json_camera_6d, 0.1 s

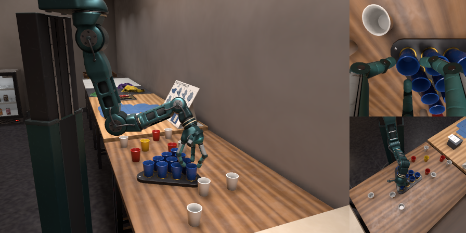R 71 191 1105, 0 96 27, -78 -17 60, 53, tips 0 -35 152, 30 17 152, -30 17 152. Base. Camera 1352, 1 -96 -27
{"arm": {"position": [0.071, 0.191, 1.105], "rotation": [-0.628, 0.207, -0.750, -0.778, -0.173, 0.604], "gripper": 0.053, "thumb": [0.000, -0.035, 0.152], "index": [0.030, 0.017, 0.152], "middle": [-0.030, 0.017, 0.152]}, "base": [0.000, 0.000, 0.000]}

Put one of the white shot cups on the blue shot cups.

{"arm": {"position": [0.068, 0.151, 1.110], "rotation": [-0.594, 0.214, -0.775, -0.804, -0.164, 0.571], "gripper": 0.054, "thumb": [0.000, -0.036, 0.152], "index": [0.031, 0.017, 0.152], "middle": [-0.030, 0.018, 0.152]}, "base": [0.000, 0.000, 0.000]}
